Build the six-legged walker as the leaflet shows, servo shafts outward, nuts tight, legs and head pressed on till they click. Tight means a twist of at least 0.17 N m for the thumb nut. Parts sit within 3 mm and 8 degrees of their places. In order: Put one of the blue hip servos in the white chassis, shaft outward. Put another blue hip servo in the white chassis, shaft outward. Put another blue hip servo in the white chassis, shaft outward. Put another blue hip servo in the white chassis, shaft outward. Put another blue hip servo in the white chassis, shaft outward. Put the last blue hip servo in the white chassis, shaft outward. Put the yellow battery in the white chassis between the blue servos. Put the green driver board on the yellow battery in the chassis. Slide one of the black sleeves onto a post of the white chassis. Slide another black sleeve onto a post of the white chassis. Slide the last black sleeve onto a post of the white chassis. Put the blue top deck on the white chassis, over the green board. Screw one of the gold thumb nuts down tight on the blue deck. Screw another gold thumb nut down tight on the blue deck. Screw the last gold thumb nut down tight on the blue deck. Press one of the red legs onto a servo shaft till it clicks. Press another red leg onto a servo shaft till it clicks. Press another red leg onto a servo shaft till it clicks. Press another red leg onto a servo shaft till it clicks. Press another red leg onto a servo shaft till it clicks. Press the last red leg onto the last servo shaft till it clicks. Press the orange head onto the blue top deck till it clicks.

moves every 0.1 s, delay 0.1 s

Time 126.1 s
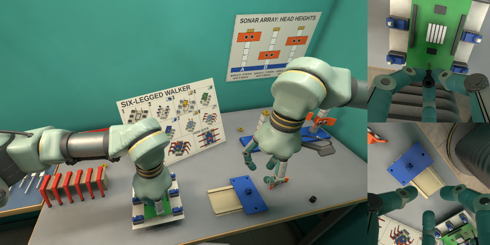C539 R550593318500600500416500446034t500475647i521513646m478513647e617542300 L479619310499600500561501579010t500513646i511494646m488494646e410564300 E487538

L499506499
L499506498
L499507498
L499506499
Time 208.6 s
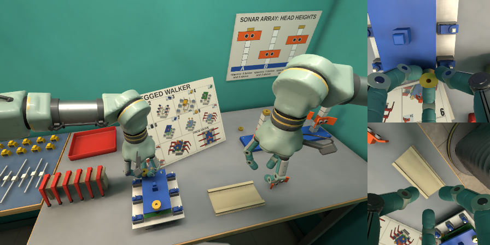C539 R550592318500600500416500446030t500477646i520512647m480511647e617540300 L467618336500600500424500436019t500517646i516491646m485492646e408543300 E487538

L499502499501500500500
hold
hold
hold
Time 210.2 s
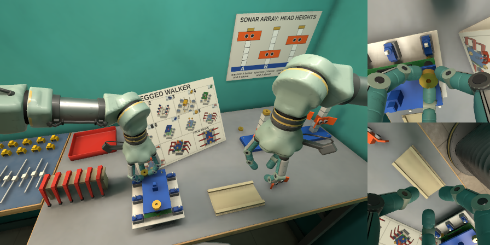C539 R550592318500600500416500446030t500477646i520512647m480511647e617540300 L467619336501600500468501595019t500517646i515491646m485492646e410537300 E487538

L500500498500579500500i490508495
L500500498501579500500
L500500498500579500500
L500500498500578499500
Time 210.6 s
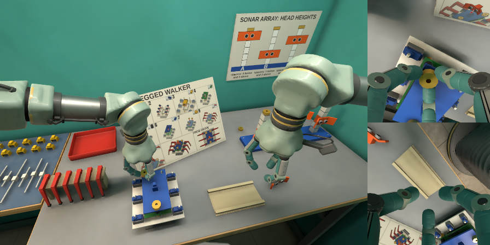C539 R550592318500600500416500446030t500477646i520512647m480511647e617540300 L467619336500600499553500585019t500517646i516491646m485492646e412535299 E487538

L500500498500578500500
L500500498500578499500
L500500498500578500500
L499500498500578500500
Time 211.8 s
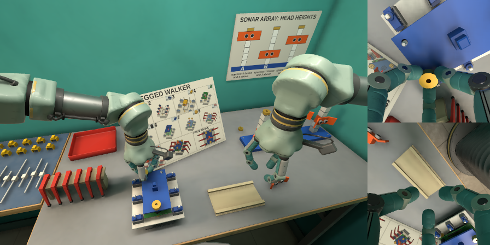C539 R550592318500600500416500446030t500477646i520512647m480511647e617540300 L467619336499600501496501400019t500517646i516492646m485492646e414530299 E487538

L499500499500554500500
L499500499500531500500
Li489506495
hold
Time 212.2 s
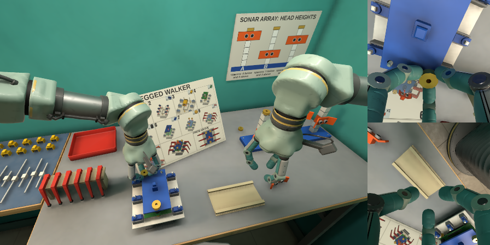C539 R550592318500600500416500446030t500477646i520512647m480511647e617540300 L467619336499600501451500413019t500517646i516492646m485492646e414530299 E487538

hold
hold
L499499499
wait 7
Lt500493497i492505496m508504496
Lt500498499i498501499m503501499
Lt500501500i501500500m499500500
Lt500502500i502499500m498499500
Lt500502500i502499500m498499500
Lt500502500
L500499498500497500500
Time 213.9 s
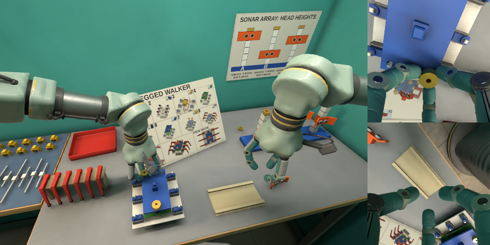C539 R550592318500600500416500446030t500477646i520512647m480511647e617540300 L466619336499600501450500413024t500520646i518490646m483491646e414530299 E487538

L500498498500485500500
L500498498500469500500t500501500m499499500
L500497498500450499500
L499497499500436499500i501499500m499499500
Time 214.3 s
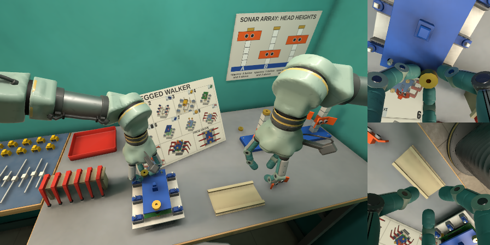C539 R550592318500600500416500446030t500477646i520512647m480511647e617540300 L467619336499600500468500405026t500521646i518490646m482490646e414530299 E487538

L499497499500428499500
L499498499500425500500
L499498498500423500500m499499500
L500498498500423500500t500501500
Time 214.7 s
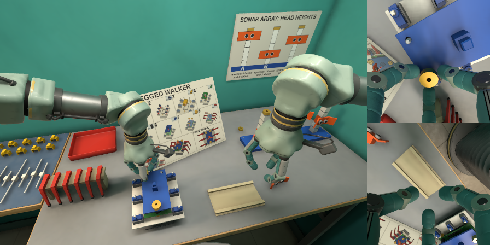C539 R550592318500600500416500446030t500477646i520512647m480511647e617540300 L467619336500600500545500411028t500522646i519489646m481490646e413531299 E487538

L500498498500423500500
L499499498500423500500
L499499499500423500500
L499499499500423500500
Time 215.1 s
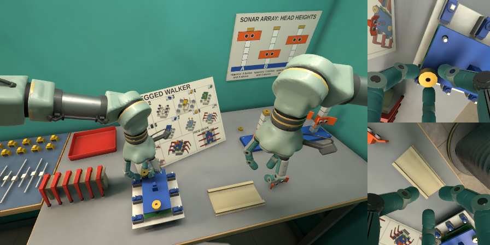C539 R550592318500600500416500446030t500477646i520512647m480511647e617540300 L467618336500600500597500478029t500523646i519489646m480489646e412533299 E487538

L499499499500423500500
L499499498500423500500
L499499498500423500500
L500498499501423501500
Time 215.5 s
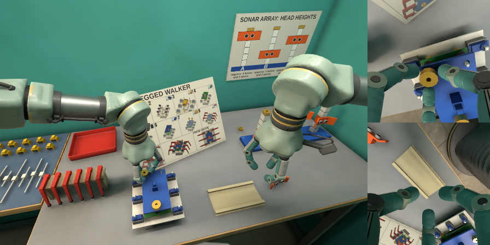C539 R550592318500600500416500446030t500477646i520512647m480511647e617540300 L467618336500600499580500560029t500523646i519489646m480489646e411535299 E487538

L500499499500423501500e501504501
L500499499500423500500
L499499499500423500500
L499499498500423500500
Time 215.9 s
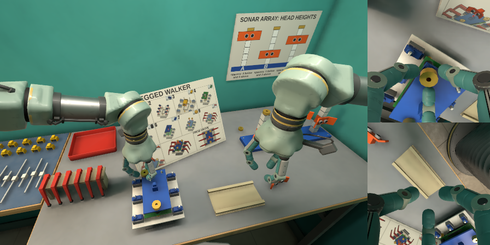C539 R550592318500600500416500446030t500477646i520512647m480511647e617540300 L467618336500600500505500600029t500523646i519489646m480489646e411536299 E487538

L499499498500423500500
L499499498500423500500
L499498499500423500500
L499499499500423500500
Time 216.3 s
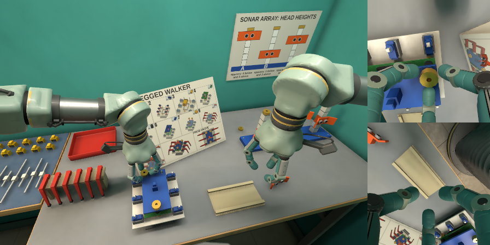C539 R550592318500600500416500446030t500477646i520512647m480511647e617540300 L467618336500600500427500568029t500523646i519489646m480489646e409539299 E487538

L499499499500423500500
L500499499500423500500
L500499498500423500500
L500499499500428500500
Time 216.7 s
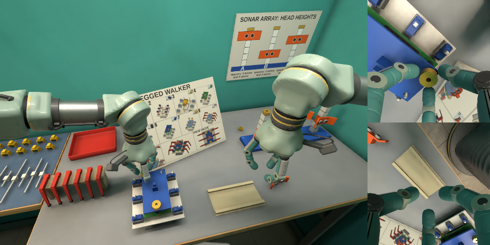C539 R550592318500600500416500446030t500477646i520512647m480511647e617540300 L467618336500600500401500488029t500523646i519489646m480489646e408543299 E487538

L499499498500449500500
L499500499
L499499499
L499499499500498500500
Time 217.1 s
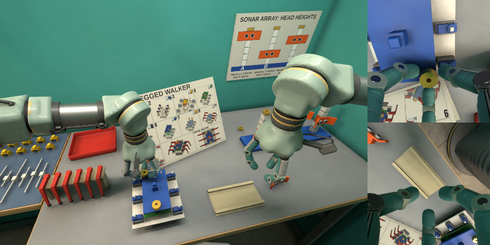C539 R550592318500600500416500446030t500477646i520512647m480511647e617540300 L467619336500600500421500438029t500523646i519489646m480489646e408545299 E487538

hold
hold
Lt500496500i496502500m504502500
hold
Lt500496500i496502500
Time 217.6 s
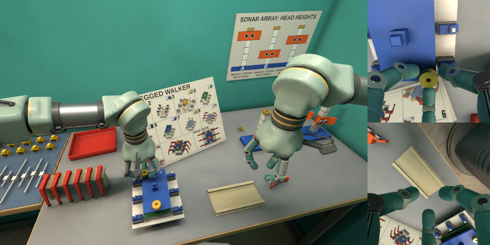C539 R550592318500600500416500446030t500477646i520512647m480511647e617540300 L467619336500600500422500437026t500521646i518489647m482490646e408545300 E487538

Lt500496500i496503500m504502500
Lt500496500i500501500m499500500
Lt500498499i496503498m504502498
Lt500494497i491505495m509505495
Lt500491495i487507493m513507493
L500499499500508500500m512507494
L500498498500522500500
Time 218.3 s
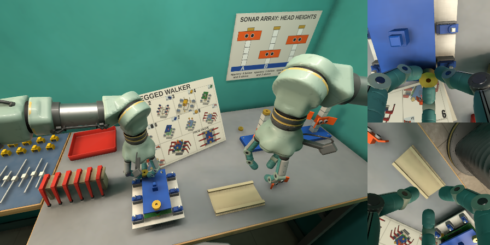C539 R550592318500600500416500446030t500477646i520512647m480511647e617540300 L467619336500600500421500439019t500517646i515491646m484492646e408545299 E487538

L500498498500540500500m511506495
L500498498500557500500m512505495
L500498498500569500500i489508494
L500498499500575500500
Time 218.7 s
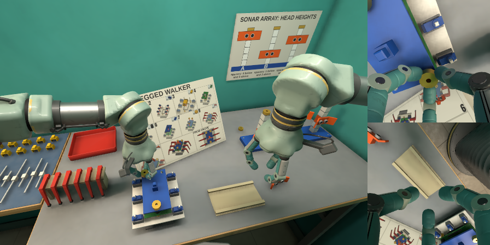C539 R550592318500600500416500446030t500477646i520512647m480511647e617540300 L467619336500600500401500489019t500517646i514491646m484492646e409543300 E487538

L499498499500576499500
L499498499500576499500
L499499498500576499500
L499499498501577500500m513504494
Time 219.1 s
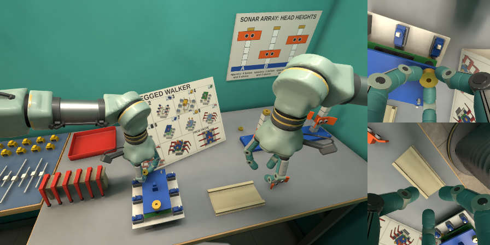C539 R550592318500600500416500446030t500477646i520512647m480511647e617540300 L467619336500600500427500568019t500517646i515491646m484492646e410539299 E487538

L499498498501577500500
L499498499500577500500
L499498499500577500500
L499499499500577500500
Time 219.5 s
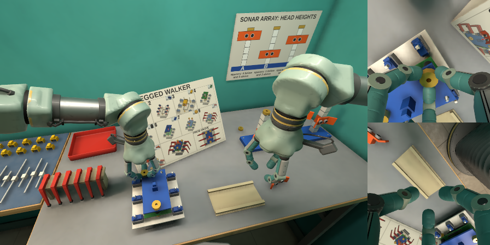C539 R550592318500600500416500446030t500477646i520512647m480511647e617540300 L467619336500600500505500600019t500517646i515491646m484492646e411537299 E487538

L499498498500577500500
L500498498500577500500
L499498498500577500500
L499498498500577499500
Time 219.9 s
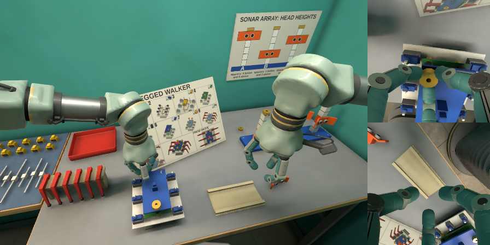C539 R550592318500600500416500446030t500477646i520512647m480511647e617540300 L467619336500600500579501561019t500517646i515491646m484492646e412534299 E487538

L499498499500577499500
L499499499500577499500
L500499499500576500500
L500498498500577500500
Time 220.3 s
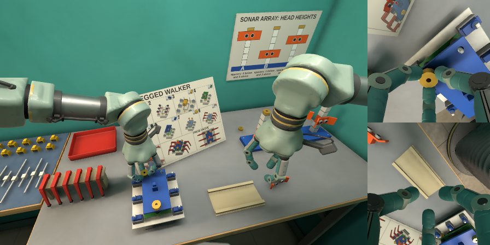C539 R550592318500600500416500446030t500477646i520512647m480511647e617540300 L467619336500600500598500479019t500517646i515491646m484492646e413533299 E487538

L500498498500577500500
L499498498500577499500
L499498499500577499500
L499498499500577499500
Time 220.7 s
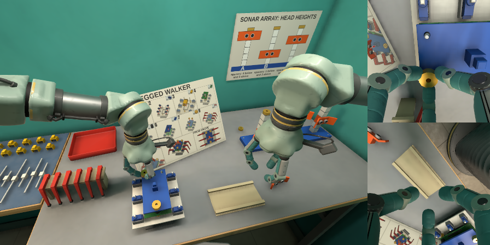C539 R550592318500600500416500446030t500477646i520512647m480511647e617540300 L467619336500600500547500412019t500517646i515491646m485491646e413531299 E487538

L500498499500577500500
L500499498500576500500
L500499498500561500500
L500498498500538500500
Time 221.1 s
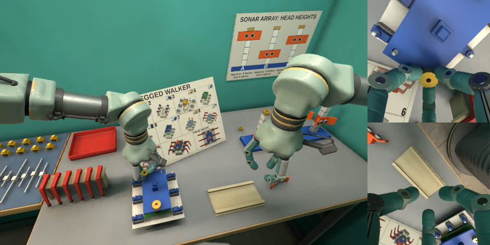C539 R550592318500600500416500446030t500477646i520512647m480511647e617540300 L467619336500600500466500406019t500517646i515491646m484491646e414531299 E487538

L500498498500517500500
hold
hold
hold
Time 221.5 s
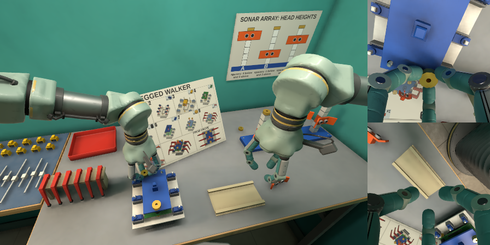C539 R550592318500600500416500446030t500477646i520512647m480511647e617540300 L467619336499600500452500412021t500518646i515491646m484491646e414530299 E487538

Lt500494497i493506496m509503496
Lt500498499i498502499m503501499
Lt500501500i501500500m499500500
Lt500502500i502499500m498499500
Lt500502500i502499500
L499499499
L499499499500497500500
L499499499500485500500
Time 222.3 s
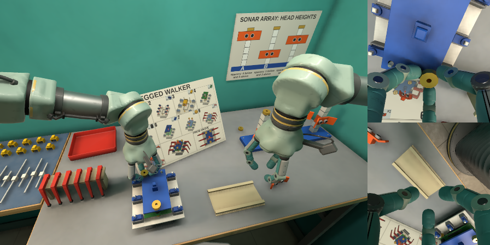C539 R550592318500600500416500446030t500477646i520512647m480511647e617540300 L467619336500600500453500412025t500520646i517490646m481490646e414530299 E487538

L499499499500470500500
L499498499500451500500
L499498499501436500500e500500500
L499498498501428500500i501499500
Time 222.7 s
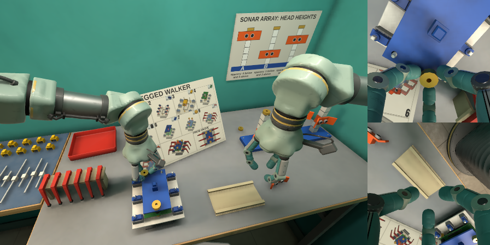C539 R550592318500600500416500446030t500477646i520512647m480511647e617540300 L467619336500600500496499400025t500520646i517490646m482490646e414531299 E487538

L499499498501424500500t500501500m499499500
L499499498500423500500i502499500
L499499499500423500500t500502500
L499499499500423500500i501500500
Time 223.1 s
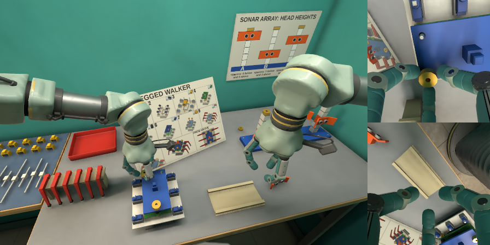C539 R550592318500600500416500446030t500477646i520512647m480511647e617540300 L467619336500600500573500432028t500521646i519489646m481489646e413531299 E487538

L499498499500423500500
L499498499500423500500
L499498499500423500500
L499499498501423500500
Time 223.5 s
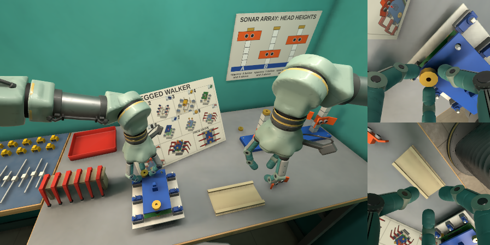C539 R550592318500600500416500446030t500477646i520512647m480511647e617540300 L467619336500600499599500512029t500522646i519489646m481489646e412533299 E487538

L500499498501423500500
L500499498500423500500
L499499499500423500500
L499499499500423500500
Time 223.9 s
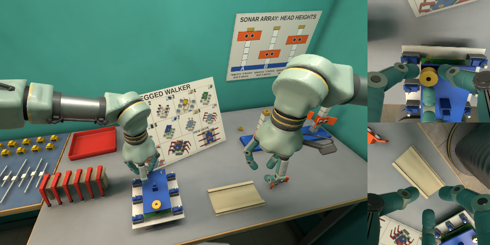C539 R550592318500600500416500446030t500477646i520512647m480511647e617540300 L467619336500600500555500584029t500522646i519489646m481489646e411535299 E487538

L499499499500424500500
L500499498500424500500
L500499499500423500500
L500498499500423500500
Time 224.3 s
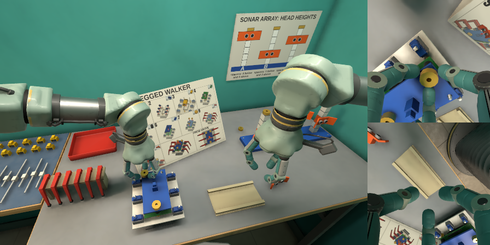C539 R550592318500600500416500446030t500477646i520512647m480511647e617540300 L467619336500600500472500596029t500522646i519489646m481489646e410537299 E487538

L499499499500423500500
L499499498500423500500e499508501
L499499498500423500500
L499498499500423500500
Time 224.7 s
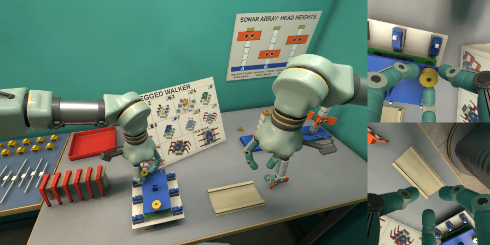C539 R550592318500600500416500446030t500477646i520512647m480511647e617540300 L467619336500600500408500540029t500522646i519489646m481489646e409540299 E487538

L499499499500423500500
L499500499500423500500
L499500499500429500500
L500499498500450500500
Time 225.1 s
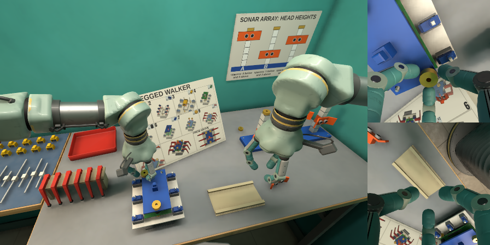C539 R550592318500600500416500446030t500477646i520512647m480511647e617540300 L467619336500600500410500457029t500522646i519489646m481489646e408544300 E487538

L500499499500473500500
hold
hold
hold
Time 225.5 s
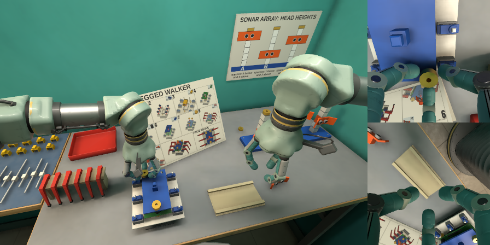C539 R550592318500600500416500446030t500477646i520512647m480511647e617540300 L467619336500600500423500437029t500522646i519489646m481489646e408545300 E487538

hold
Lt500496500i496502500m504502500
hold
Li496502500
Li496503500m504502500
Lt500499500i499501500m501500500
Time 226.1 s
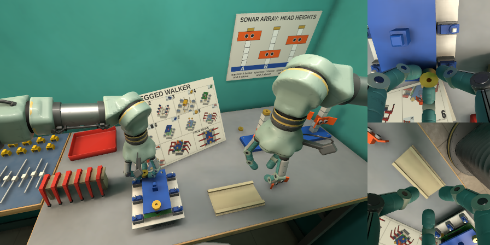C539 R550592318500600500416500446030t500477646i520512647m480511647e617540300 L467619336500600500423500437020t500519646i515491647m485491646e408545300 E487538

Lt500496498i494503497m505503497
L499499498t500492497i490506494m510505495
Lt500490496i487507493m512507494
L499499498500508500500
L499498499500522500500
L499498499500540500500t500495498i492505496m508505496
L499498499500557500500i493505496m508504496
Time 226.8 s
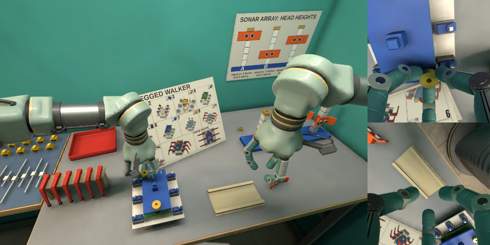C539 R550592318500600500416500446030t500477646i520512647m480511647e617540300 L467619336500600500412500453019t500518646i515491646m485492646e408544300 E487538

L499499499500569499500
L499499499500575499500
L499499499500577499500t500494497i491506495m509505495
L499498499500577500500t500493497i490506495m511505495
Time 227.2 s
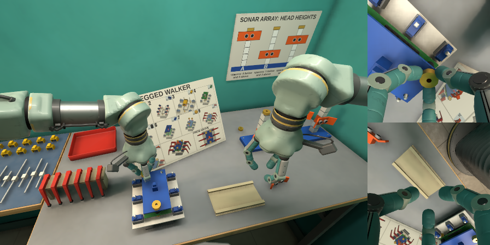C539 R550592318500600500416500446030t500477646i520512647m480511647e617540300 L467619336500600500405500531020t500518646i515491646m485492646e409541300 E487538

L499499499500577500500t500492496i489507494m512506494
L500498498501577500500
L500498498501577500500
L500498498500577500500
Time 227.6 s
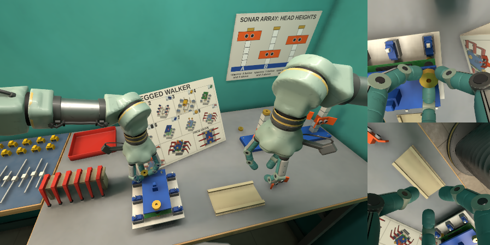C539 R550592318500600500416500446030t500477646i520512647m480511647e617540300 L467619336500600500462500593019t500518646i515491646m485492646e410538299 E487538

L500498498500577500500
L499498499500577500500
L499498498500577499500
L499499498500577499500
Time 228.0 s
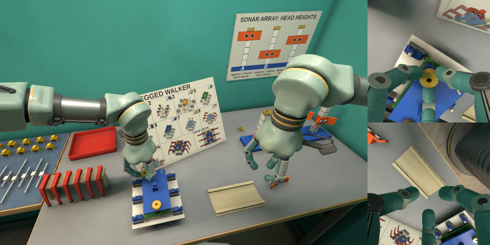C539 R550592318500600500416500446030t500477646i520512647m480511647e617540300 L467619336500600500546500589019t500518646i515491646m485492646e411535299 E487538

L500498498500577500500
L500498498500577500500
L500498498500577500500
L499498498500577500500
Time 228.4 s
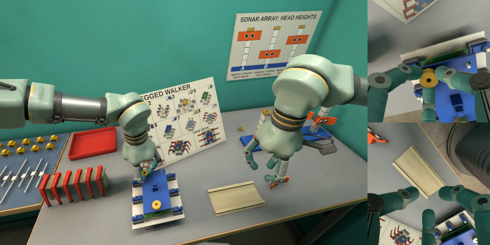C539 R550592318500600500416500446030t500477646i520512647m480511647e617540300 L467619336500600500598500522019t500518646i515492646m485492646e412533299 E487538

L499498498500577499500
L499499498500577499500
L499499498500577500500
L499498498500577500500
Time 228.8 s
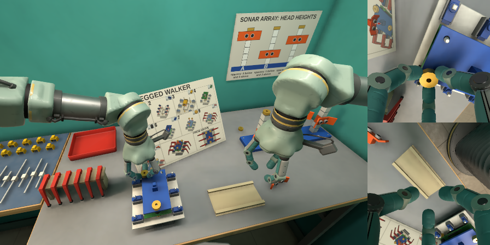C539 R550592318500600500416500446030t500477646i520512647m480511647e617540300 L467619336500600500580500439019t500518646i515492646m485492646e413532299 E487538

L500498498500577500500
L499498498500577500500
L499498498500577500500
L499498498500577500500
